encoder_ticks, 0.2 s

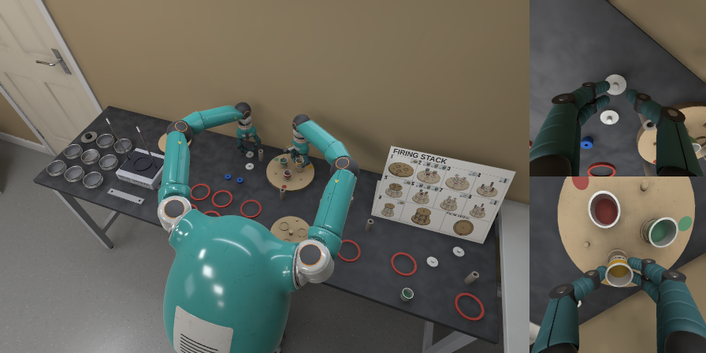R joints 128 35 -93 61 106 -82 -3, 627 -28 70, 2 0 -100, 58 81 1, 26, tips 0 -22 145, 12 21 147, -12 22 147. L joints 126 58 -103 69 -69 73 -27, 646 227 49, 2 -4 -100, 50 -87 4, 22, tips 0 20 145, 12 -19 147, -12 -19 147. Torso joints 341. Base. Camera -323 -292 1200, 57 26 -78, 37 -93 -5
3502,2442,994,2737,3252,1118,2016,26,0,-22,145,12,21,147,-12,22,147,3480,2713,878,2834,1269,2883,1739,22,0,20,145,12,-19,147,-12,-19,147,341,0,0,2048

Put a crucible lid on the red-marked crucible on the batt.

3491,2448,996,2744,3250,1128,2022,11,0,-15,143,12,17,145,-12,15,145,3473,2711,877,2834,1266,2877,1739,16,0,17,145,12,-16,146,-12,-16,146,341,0,0,2048
